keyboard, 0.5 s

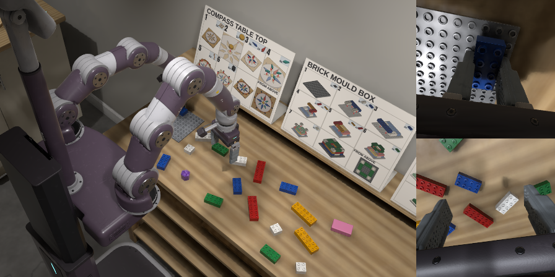R 82 1256 1063, 0 100 0, -59 0 81, 94. L -90 1419 1429, 0 100 1, 64 -1 76, 30. Base. Camera 1448, 2 75 66, 100 -2 0

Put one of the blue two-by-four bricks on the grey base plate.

L> f4 x10
